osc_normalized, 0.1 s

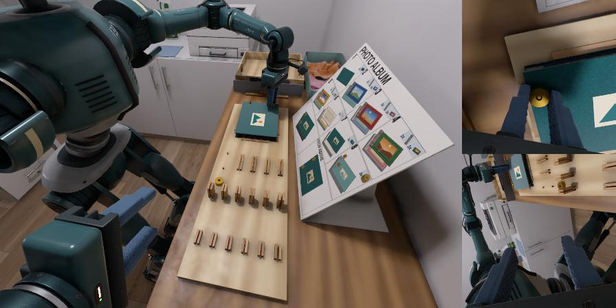R 333 -277 1064, 0 89 -47, 0 -47 -89, 51. L 480 309 902, 0 0 -100, -41 -91 0, 22. Base. Camera 476 -388 1316, -15 69 -71, 98 20 -2

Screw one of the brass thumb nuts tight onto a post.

[0.000, 0.000, 0.000, 0.000, 0.000, 0.000, 0.08, 0.000, 0.000, 0.000, 0.000, 0.000, 0.000, 0.33, 0.000, 0.000, 0.000]
